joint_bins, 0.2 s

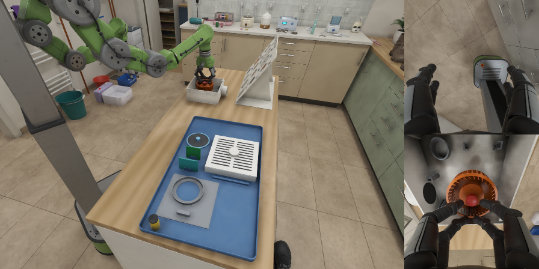R joints -4 24 26 58 145 121 19, 646 -136 76, 17 12 -98, -56 83 0, 28, tips 18 -21 147, 18 23 146, -18 9 147, -18 -13 147. L joints 14 -35 59 89 62 -150 138, 373 268 56, 0 0 -100, 0 -100 0, 126, tips 18 74 147, 18 -74 147, -18 -74 147, -18 74 147. Torso joints 790. Base. Camera -90 -942 581, 51 58 -64, 76 -65 1

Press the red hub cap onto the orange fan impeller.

128 128 128 128 128 128 128 64 128 130 128 128 127 128 128 132 128 128 127 128 128 128 128 128 128 128 128 255 128 128 128 128 128 128 128 128 128 128 128 128 128 128 128 128
